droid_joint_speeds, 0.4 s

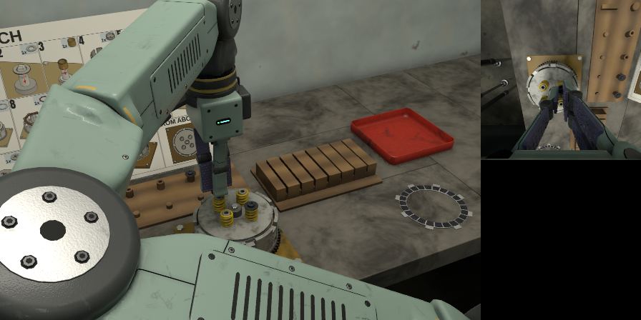R joints -66 112 77 110 65 94 -128, 656 43 125, 0 0 -100, 98 -17 0, 6. Torso joints 569. Base. Camera 167 286 538, 71 -41 -57, -51 -86 -3

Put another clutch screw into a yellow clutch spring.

[0.00, -0.01, 0.01, 0.00, 0.01, -0.01, 0.00, 0.95, 0.000, 0.000, 0.000, 0.000]
